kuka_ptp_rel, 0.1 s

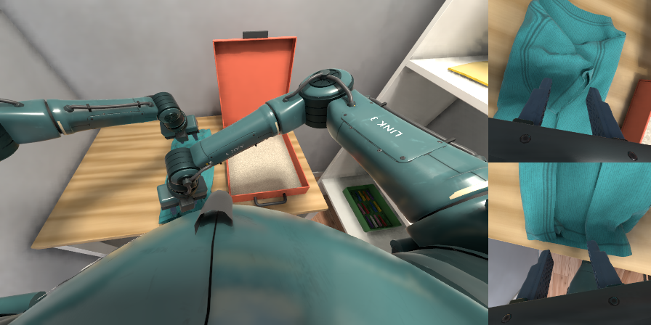R joints 86 -3 -109 99 -102 56 87, 312 146 67, 1 28 -96, 32 -91 -26, 43. L joints 88 31 -108 86 68 -59 -107, 581 144 87, 39 -1 -92, 12 -99 6, 44. Torso joints 415. Base. Camera 103 -9 535, 60 -8 -80, -13 -99 0

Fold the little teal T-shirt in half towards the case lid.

R: PTP_REL {A1 0.42, A2 0.50, A3 -0.36, A4 0.79, A5 -0.08, A6 -0.21, A7 -3.18}
R: GRIP(45.2)
L: PTP_REL {A1 -0.22, A2 2.45, A3 0.58, A4 2.20, A5 0.50, A6 -0.38, A7 3.35}
